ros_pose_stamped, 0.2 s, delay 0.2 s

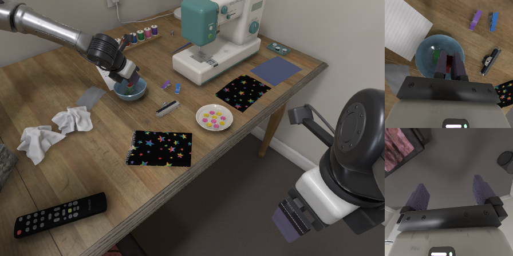R 507 -353 269, 6 3 -100, 95 -30 4, 94. L 611 317 82, 49 13 -86, 26 -97 0, 14. Base. Camera 284 -330 590, 47 48 -74, 73 -69 2
right_pose: {position: {x: 0.5069, y: -0.3530, z: 0.2690}, orientation: {x: 0.805, y: 0.592, z: 0.031, w: 0.005}}
right_gripper: {position: 0.0940}
left_pose: {position: {x: 0.6106, y: 0.3165, z: 0.0819}, orientation: {x: -0.956, y: -0.127, z: -0.262, w: 0.034}}
left_gripper: {position: 0.0135}
base: {forward: 0.0000, left: 0.0000, turn_left: 0.000}

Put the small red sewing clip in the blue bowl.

right_pose: {position: {x: 0.5068, y: -0.3530, z: 0.2689}, orientation: {x: 0.805, y: 0.592, z: 0.031, w: 0.005}}
left_pose: {position: {x: 0.6100, y: 0.3163, z: 0.0497}, orientation: {x: -0.956, y: -0.127, z: -0.262, w: 0.034}}
left_gripper: {position: 0.0000}
base: {forward: 0.0000, left: 0.0002, turn_left: 0.000}
